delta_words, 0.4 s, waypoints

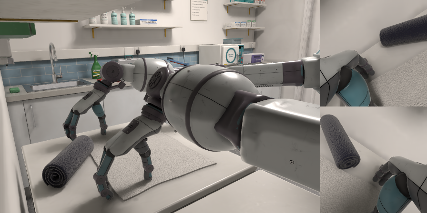R -281 320 839, -1 100 0, -84 -1 -54, 90, tips 21 2 154, 30 113 155, 6 113 154. L -91 328 523, 1 100 0, 85 -1 53, 91, tips 22 -2 153, 30 -113 155, 6 -113 154. Camera 1200, -1 26 97, 100 3 0

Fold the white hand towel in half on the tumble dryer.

R left 1 down 2 near 1 open 1t500500500i500500500m500500500 L left 1 down 2 near 1 tipaway 0 close 1t500499500i500499500m500500500
